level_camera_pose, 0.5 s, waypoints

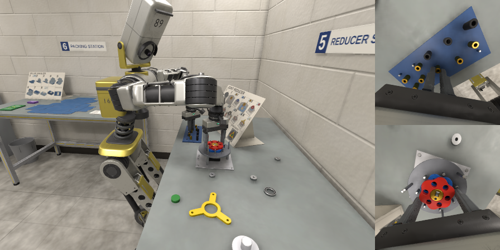R 128 399 756, 0 100 0, -91 0 -41, 81. L 25 454 1047, 0 100 0, -81 0 -58, 13. Base. Camera 485, 0 38 93, 100 -1 0
R532600439500600500409500459081 L506614512500600500419500442013 B500500500

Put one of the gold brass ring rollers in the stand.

R532600439500600500409500459096 L506614512500600500419500442006
